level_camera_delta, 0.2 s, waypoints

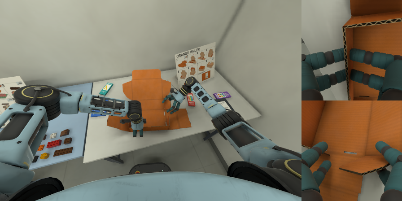R 118 594 380, -63 70 -33, -24 23 94, 76, tips 19 -46 131, 19 46 131, -19 46 131, -19 -46 131. L -72 613 227, 1 100 -4, -3 4 100, 0, tips 19 2 105, 19 -10 106, -19 -10 105, -19 3 105. Base. Head -4 54. Camera 651, 0 81 59, 100 0 0

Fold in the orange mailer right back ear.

R500501501500500500501t500500501i500500500m500500500r500500500 L500506500500501500500t500494496i500514489m500509493r500491495 B500500500
